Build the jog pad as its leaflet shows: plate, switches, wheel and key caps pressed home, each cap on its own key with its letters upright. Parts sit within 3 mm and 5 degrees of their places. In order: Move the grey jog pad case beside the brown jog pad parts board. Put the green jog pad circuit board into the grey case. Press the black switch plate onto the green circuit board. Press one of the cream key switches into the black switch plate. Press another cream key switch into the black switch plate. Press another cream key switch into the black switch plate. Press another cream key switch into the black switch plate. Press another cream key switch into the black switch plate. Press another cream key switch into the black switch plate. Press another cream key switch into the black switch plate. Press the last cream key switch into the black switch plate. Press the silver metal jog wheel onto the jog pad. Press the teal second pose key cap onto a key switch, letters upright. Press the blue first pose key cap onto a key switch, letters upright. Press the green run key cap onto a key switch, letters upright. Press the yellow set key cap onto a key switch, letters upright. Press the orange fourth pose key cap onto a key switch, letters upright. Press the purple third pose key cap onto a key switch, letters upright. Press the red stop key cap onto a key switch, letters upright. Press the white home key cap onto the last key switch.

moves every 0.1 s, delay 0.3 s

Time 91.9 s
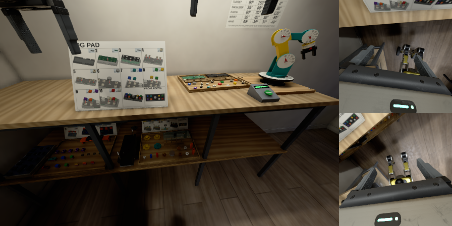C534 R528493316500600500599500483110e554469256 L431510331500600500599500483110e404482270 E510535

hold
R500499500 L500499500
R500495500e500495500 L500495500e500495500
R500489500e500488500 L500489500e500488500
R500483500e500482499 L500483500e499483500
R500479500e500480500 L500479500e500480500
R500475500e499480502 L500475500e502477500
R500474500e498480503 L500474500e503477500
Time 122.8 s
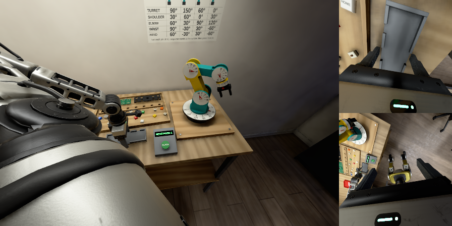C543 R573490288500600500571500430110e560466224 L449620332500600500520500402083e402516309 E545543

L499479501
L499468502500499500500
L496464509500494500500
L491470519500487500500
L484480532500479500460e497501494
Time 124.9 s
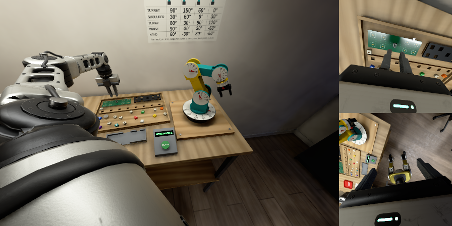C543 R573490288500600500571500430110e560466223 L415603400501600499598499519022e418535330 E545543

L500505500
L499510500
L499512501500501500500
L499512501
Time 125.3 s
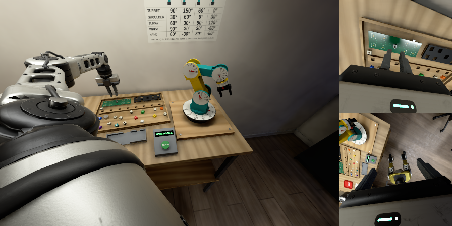C543 R573490288500600500571500430110e560466223 L415603401500600500598500520022e418536330 E545543

L500512500
L500512500
L500513500
L500514500
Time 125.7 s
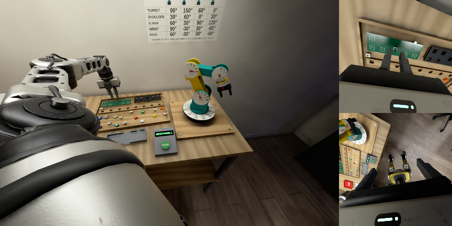C543 R573490288500600500571500430110e560466223 L415607401500600500598500520022e420537331 E545543

L500513500
L500511500
L500507500
hold
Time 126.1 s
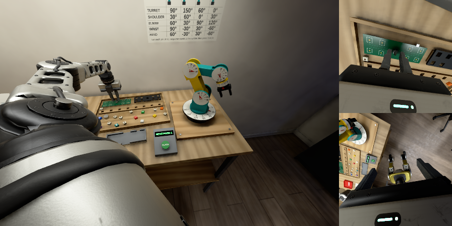C543 R573490288500600500571500430110e560466223 L415614401500600500598500520022e421540332 E545543

L500501500
L500501500500500501485
hold
L500500500500500500500
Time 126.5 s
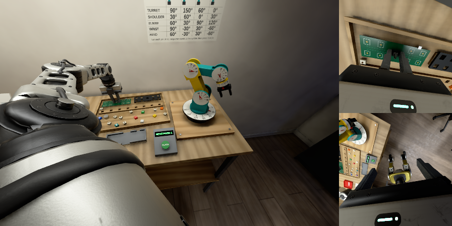C543 R573490288500600500571500430110e560466223 L415616401500600500598500519022e422541332 E545543

hold
hold
hold
L500493500
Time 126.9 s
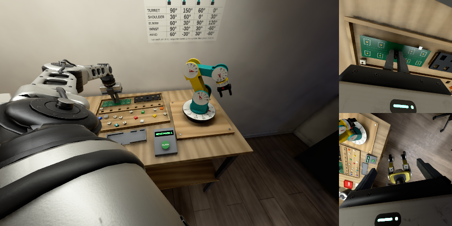C543 R573490288500600500571500430110e560466223 L415616401500600500598500520011e422541332 E545543

L500485499
L502476495
L506473489
L511479478
L517489465
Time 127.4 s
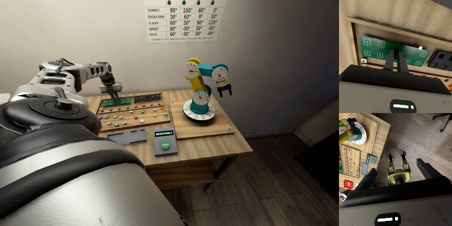C543 R573490288500600500571500430110e560466223 L415614401500600500598500519011e421539331 E545543

L523496453e473471470
L527499445e477471469
L530500441e481473469
L530501440
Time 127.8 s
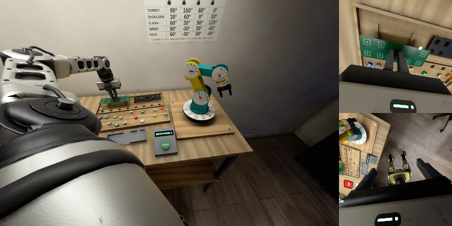C543 R573490288500600500571500430110e560466224 L419605392499600501598501519011e411529323 E545543

L530501440
L530500440
L529500441
L528501443
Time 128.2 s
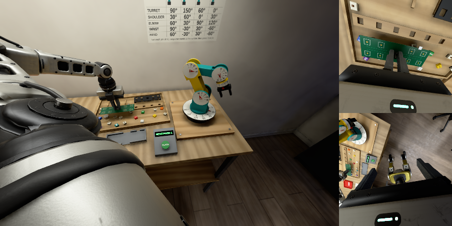C543 R573490288500600500571500430110e560466224 L431605368499600501598501520011e403517310 E545543

L524503451
L519505462e499498496
L512513477
L506520489
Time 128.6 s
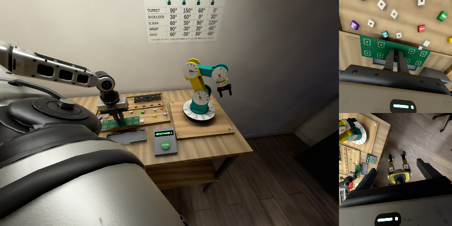C543 R573490288500600500571500430110e560466224 L445605340499600500598500520011e401508301 E545543

L502520496
L501514499
L500507500
hold
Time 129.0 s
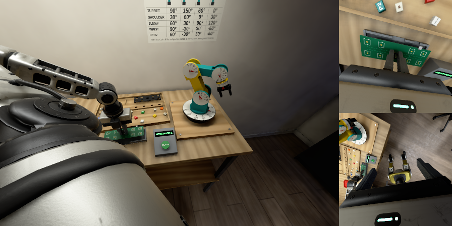C543 R573490288500600500571500430110e560466223 L449610332500600500598500520011e401510303 E545543

hold
L500502501
L500504502
L500504502
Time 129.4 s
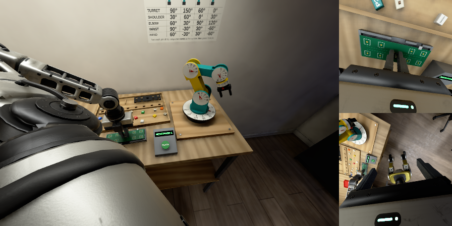C543 R573490288500600500571500430110e560466223 L449614332500600500598500520011e402511306 E545543

L500504501
L500504500
L500505500
L500506500
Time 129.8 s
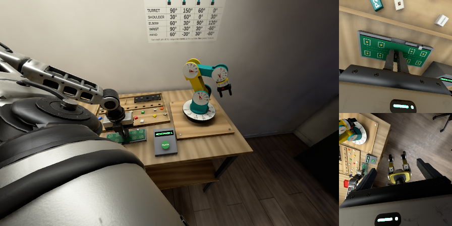C543 R573490288500600500571500430110e560466223 L449615332500600500598500520011e402512307 E545543

L500505500
L500503500
hold
hold
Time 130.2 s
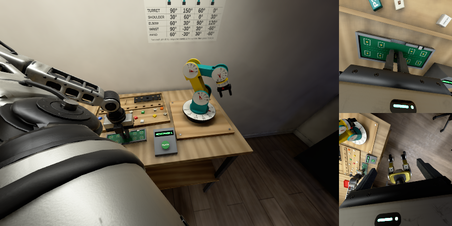C543 R573490288500600500571500430110e560466223 L449618332500600500598500520011e403513308 E545543

L500501500500500500510
L500501500500500500509
hold
hold
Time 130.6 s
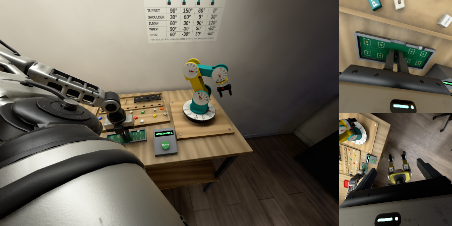C543 R573490288500600500571500430110e560466223 L449618332500600500598500520021e403514309 E545543

L500497500
L500490500
L500481501500501500500
L501472504500502500500
L503474512500507500540
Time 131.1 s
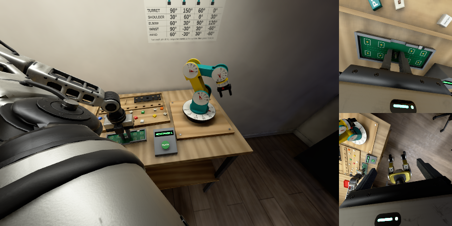C543 R573490288500600500571500430110e560466223 L449617332500600500598500520020e403513308 E545543

L505483525500514500540
L507493541500523500540
L510498554500530500515
L512500562500535500500
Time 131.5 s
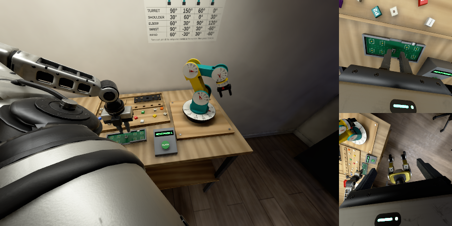C543 R573490288500600500571500430110e560466224 L450607338500600500600500509053e402510305 E545543

L513501566500538500500
L514501567500538500500
L514500566500538500500
L513500566501538500500
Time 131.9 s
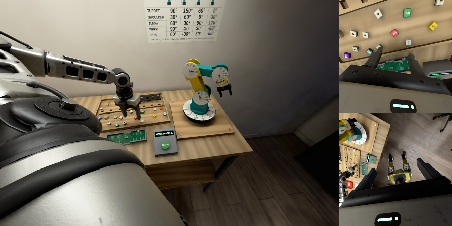C543 R573490288500600500571500430110e560466223 L455606363500600500592500461068e407522318 E545543

L512500566502537501500
L511500562502535501500e548531531
L510501554501531501500e551522526
L509501545501526501500e551513521
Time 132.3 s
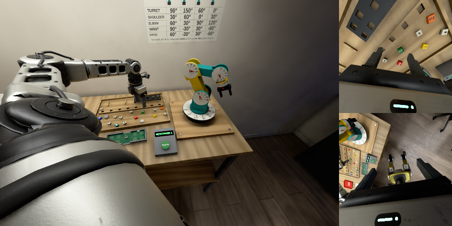C543 R573490288500600500571500430110e560466223 L460606387501600499563499423068e417534328 E545543

L506505531501518501500
L503506520502511501500
L500504510502505501500
hold
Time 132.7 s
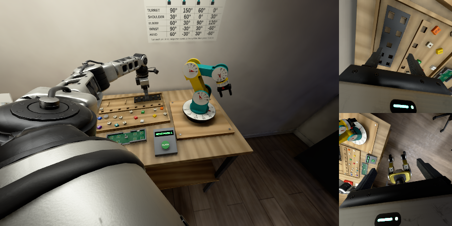C543 R573490288500600500571500430110e560466223 L465606408501600499526498404068e438545340 E545543

L499500501
hold
L499502501
L498506501
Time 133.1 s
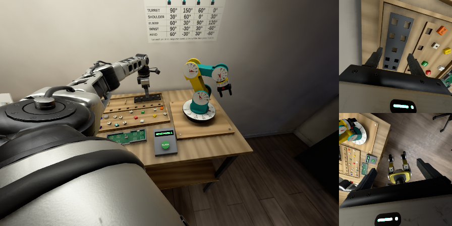C543 R573490288500600500571500430110e560466224 L465608411500600500520500402068e446546342 E545543

L497510501
L498514501
L499515501
L500513500
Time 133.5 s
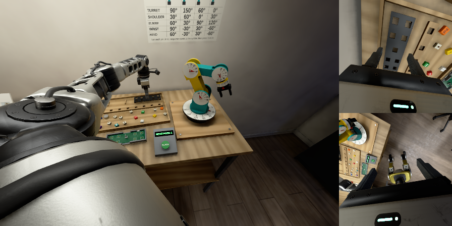C543 R573490288500600500571500430110e560466224 L464610412500600500520500402068e446546342 E545543

L501509500
L500506500
L500503500
L500501500
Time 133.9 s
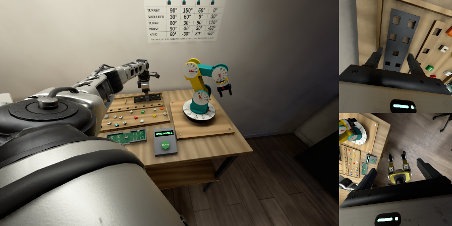C543 R573490288500600500571500430110e560466224 L464616412500600500520500402068e449549342 E545543

hold
L500500500500500500480
hold
hold
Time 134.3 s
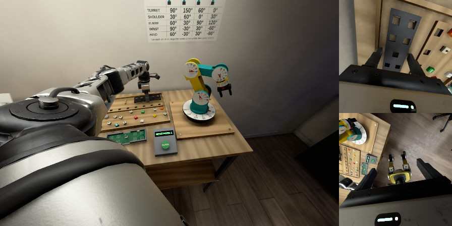C543 R573490288500600500571500430110e560466224 L464616412500600500520500402068e449549342 E545543

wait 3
L500494500
L500485500
L499473496
L498463489
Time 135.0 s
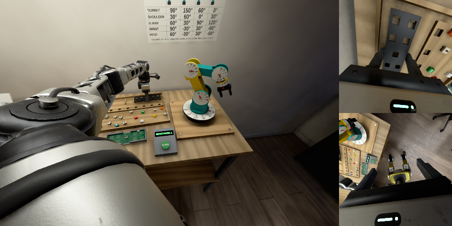C543 R573490288500600500571500430110e560466223 L464616412500600500520500402057e448549342 E545543

L495458478
L493458467
L491463455
L490469445
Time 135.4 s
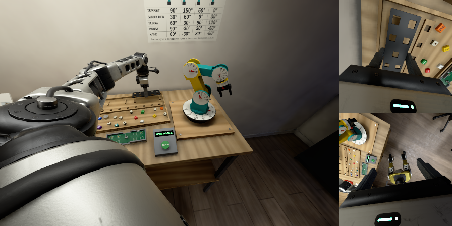C543 R573490288500600500571500430110e560466223 L464604409500600501520501402057e442545341 E545543

L489479438
L488489435
L488497434e463468459
L488500435e469472458
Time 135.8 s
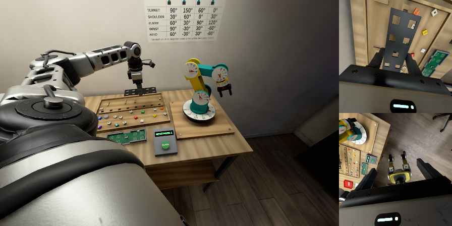C543 R573490288500600500571500430110e560466224 L460589389499600501520502402057e421536331 E545543

L488500435
L488500435
L489503440
L491507447
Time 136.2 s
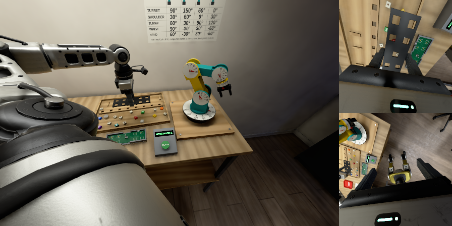C543 R573490288500600500571500430110e560466223 L454588358499600501520501402057e402519310 E545543

L493516460
L495525473
L497533486e500503503
L499538494
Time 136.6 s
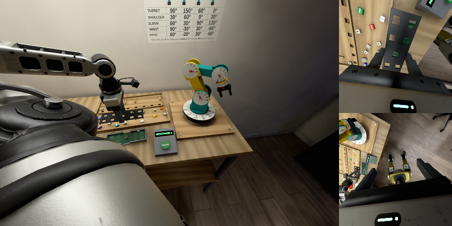C543 R573490288500600500571500430110e560466224 L450591336500600501520501402057e397511294 E545543

L500538499
L500535500
L500526500
L500517500
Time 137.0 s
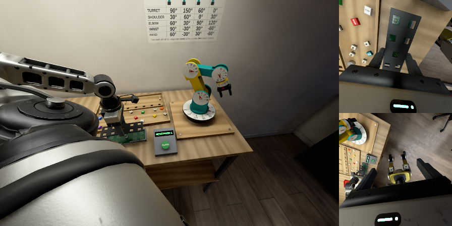C543 R573490288500600500571500430110e560466223 L449606332500600500520500402057e398513299 E545543

L500508500
L500503500
hold
hold
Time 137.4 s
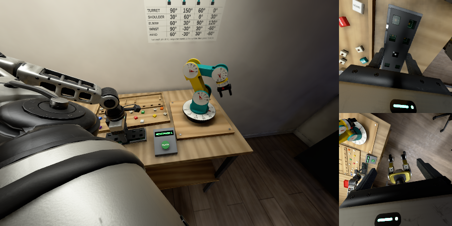C543 R573490288500600500571500430110e560466223 L449614332500600500520500402057e400515304 E545543

L500501501
L500503501
L500504500
L500503499
L500504500
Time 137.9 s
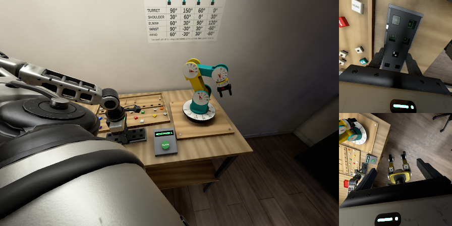C543 R573490288500600500571500430110e560466223 L449615332500600500520500402057e400516304 E545543

L500506500
L500507500
L500507500
L500510500
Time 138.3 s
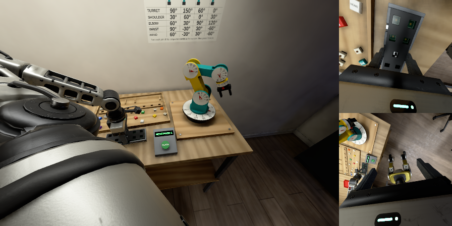C543 R573490288500600500571500430110e560466224 L449617332499600500520501402057e400516306 E545543

L500512500
L500514500
L500516500
L500516500
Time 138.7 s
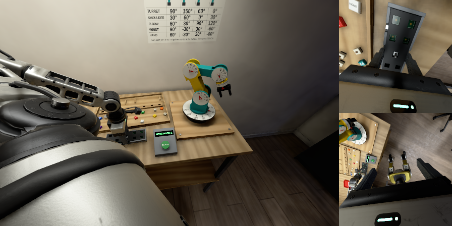C542 R573490288500600500571500430110e560466224 L449617333499600501520501402058e400517306 E545543

L499510501
L499504500
L500498500
L500496500e498501496
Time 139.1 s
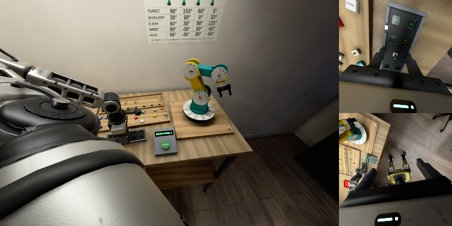C542 R573490287500600500571500430110e560466224 L449618333500600501520501402057e401517307 E545543

hold
hold
hold
L500501501
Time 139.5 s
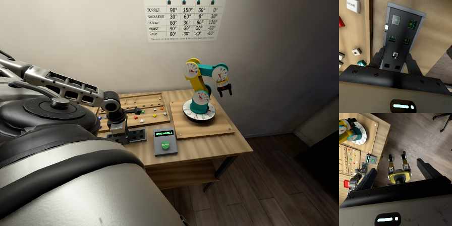C543 R573490288500600500571500430110e560466223 L449617332500600500520500402057e400517306 E545543

L500502500
L500502500
L500502500
hold
hold
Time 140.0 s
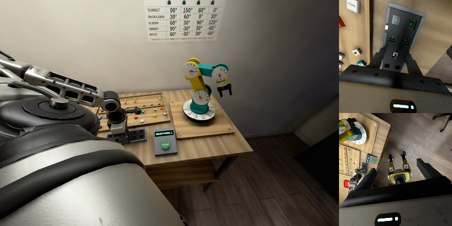C543 R573490288500600500571500430110e560466224 L449617332500600500520500402057e400517306 E545543

L499501500500500500510
L499501500500500500509
hold
hold
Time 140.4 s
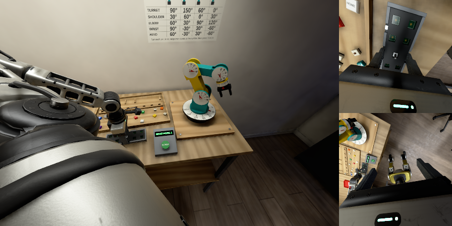C543 R573490288500600500571500430110e560466224 L449618332500600500520500402066e400517306 E545543

L501499500
L501496500
L500493500
L500492500
L500494500
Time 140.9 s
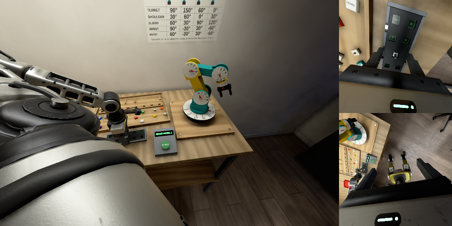C543 R573490288500600500571500430110e560466224 L449618332500600500520500402066e400517306 E545543

hold
L500500500
L500501500500500500464
hold
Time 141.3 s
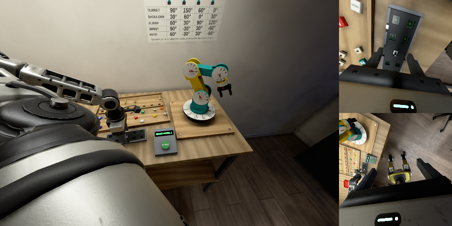C543 R573490288500600500571500430110e560466224 L449615332500600500520500402066e400516304 E545543

L500500500
hold
hold
L500502500
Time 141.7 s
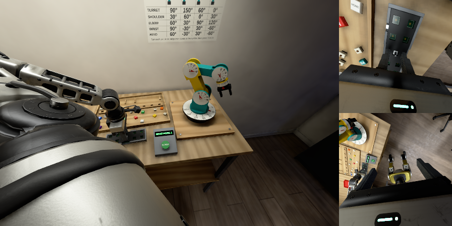C543 R573490288500600500571500430110e560466224 L449615332500600500520500402030e400516304 E545543

L500504500
L500506500
L500507500
L500510500
L500512500
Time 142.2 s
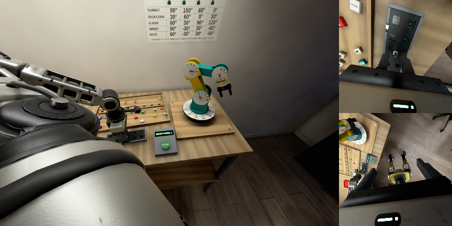C543 R573490288500600500571500430110e560466224 L449616332500600500520500402030e400516305 E545543

L500514500
L500516500
hold
hold
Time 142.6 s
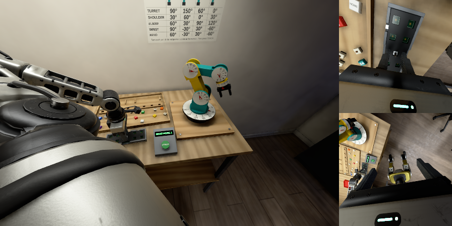C542 R573490288500600500571500430110e560466224 L449616333500600500520500402030e400516306 E545543

L500510500
L500503500
L500498500
L500495500
L500494500
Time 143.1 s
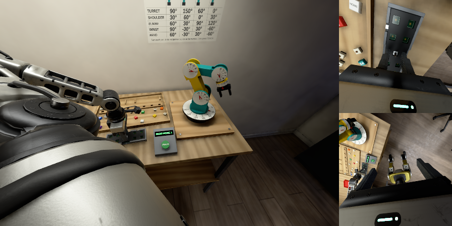C542 R573490287500600500571500430110e560466224 L449616333500600500520500402030e400516306 E545543

hold
hold
hold
L500494500
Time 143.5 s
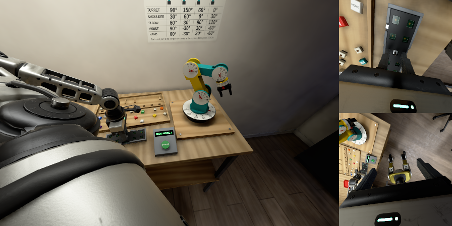C543 R573490287500600500571500430110e560466224 L449614332500600500520500402030e400515304 E545543

L500488500500499500500
L499482502500498500500e495496488
L496480504500494500495e494496485
L488486509500486500500
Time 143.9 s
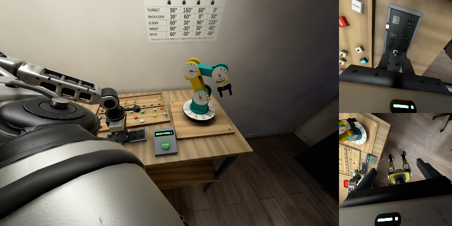C543 R573490288500600500571500430110e560466224 L449613332500600500520500402030e400515303 E545543

L480494515500476500500
L473499522500466500500
L467500526500460500500
L464500528500457500500e498503497
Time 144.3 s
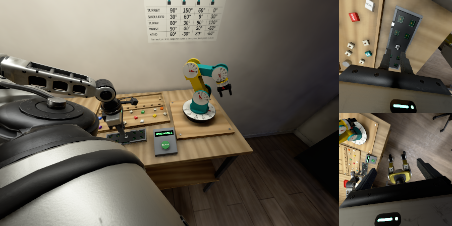C543 R573490288500600500571500430110e560466224 L446606335500600500534500406025e397512297 E545543

L464501528500456500500e498505499
L467502526500459500500
L471504522500465500500
L479506516500475500500
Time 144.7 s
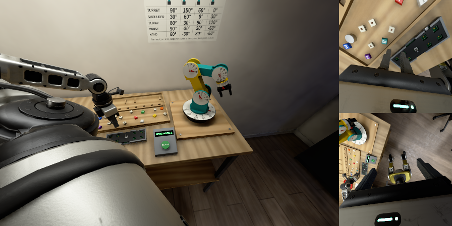C543 R573490288500600500571500430110e560466224 L434606344500600500576500435025e397513296 E545543

L487507510500485500500
L494505505501493501500
hold
L500501500500500500500
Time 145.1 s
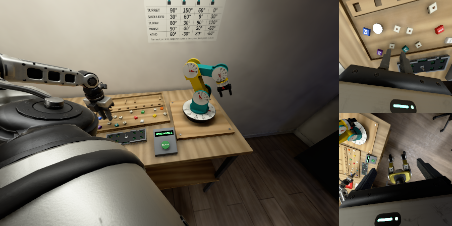C543 R573490288500600500571500430110e560466224 L421608354500600499599500483025e397515298 E545543

hold
L500500500
L500500499
L500504499
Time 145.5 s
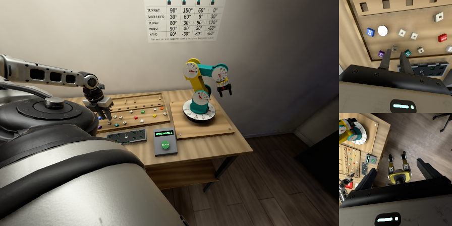C543 R573490288500600500571500430110e560466224 L420609355500600500599500487025e397515299 E545543

L499510499
L499514500
L499515501
L500513500
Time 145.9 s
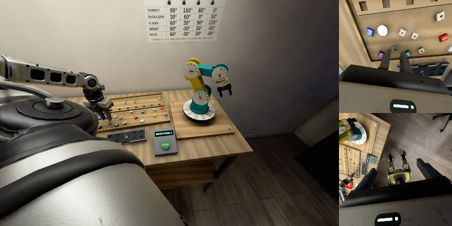C543 R573490288500600500571500430110e560466224 L420611355500600500599500487025e398515299 E545543

L500510500
L500506500
L500504500
hold
